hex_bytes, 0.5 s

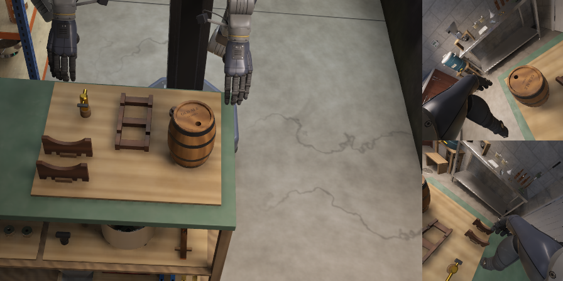R -272 1234 1135, 0 100 1, 2 1 -100, 67, tips 15 6 124, 21 87 126, 4 88 125, -12 89 122, -28 91 108. L 165 1261 1124, 0 100 0, -3 0 100, 96, tips 15 12 123, 21 -106 124, 4 -106 125, -13 -107 122, -28 -104 102. Base. Camera 1543, 7 80 59, 100 -9 0

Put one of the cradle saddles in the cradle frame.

74EAD8B5D7ED80182E94E7FF8568017FF78B8028017878028017888017FB76E801800800800800800800000800800800800800800800800800800800800800800800800800800
